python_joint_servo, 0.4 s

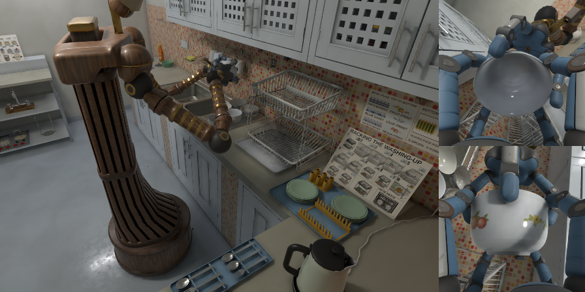R joints 42 58 -80 133 29 -46 74, 646 120 465, 59 79 -16, 56 -25 79, 143, tips 0 -100 179, 89 0 179, 0 63 179, -63 0 179. L joints 64 36 -59 108 127 -69 30, 637 155 454, 12 -98 19, -99 -12 0, 132, tips 0 78 179, 74 0 179, 0 -74 179, -77 0 179. Torso joints 404. Base. Camera 78 -1462 980, 25 80 -54, 95 -31 0
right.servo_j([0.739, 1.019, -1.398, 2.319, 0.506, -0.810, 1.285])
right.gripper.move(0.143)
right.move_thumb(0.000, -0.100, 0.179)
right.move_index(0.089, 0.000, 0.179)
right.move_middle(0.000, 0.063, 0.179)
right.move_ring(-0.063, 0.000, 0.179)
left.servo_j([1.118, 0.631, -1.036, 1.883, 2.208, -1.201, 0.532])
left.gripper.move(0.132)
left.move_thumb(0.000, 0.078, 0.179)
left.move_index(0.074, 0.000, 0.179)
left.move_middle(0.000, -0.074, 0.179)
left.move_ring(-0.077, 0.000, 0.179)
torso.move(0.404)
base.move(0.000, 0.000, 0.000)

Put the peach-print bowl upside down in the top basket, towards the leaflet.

right.gripper.move(0.125)
right.move_thumb(0.000, -0.084, 0.179)
right.move_index(0.080, 0.000, 0.179)
right.move_middle(0.000, 0.049, 0.177)
right.move_ring(-0.054, 0.000, 0.177)
left.servo_j([1.118, 0.630, -1.035, 1.883, 2.210, -1.200, 0.531])
left.gripper.move(0.117)
left.move_thumb(0.000, 0.062, 0.178)
left.move_index(0.050, 0.000, 0.176)
left.move_middle(0.003, -0.050, 0.176)
left.move_ring(-0.053, 0.001, 0.177)
